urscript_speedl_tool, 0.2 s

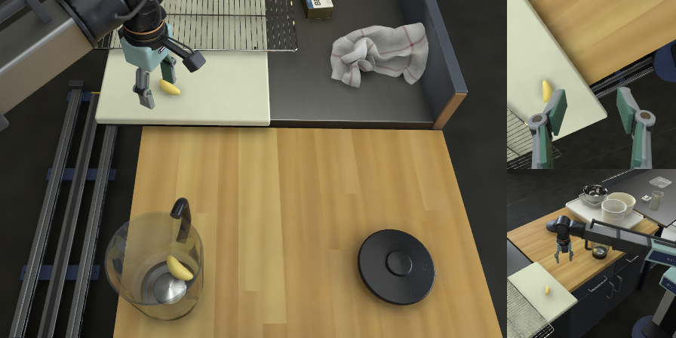R -148 613 526, 0 100 0, -47 0 -88, 59. Base. Camera 792, 4 86 50, 100 -5 0

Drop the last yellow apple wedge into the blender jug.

speedl(in_tool([-0.145, -0.179, 0.115, -0.03, -0.01, 0.59]), a=5)
rq_move(99)
set_base([0.000, 0.000, 0.00])
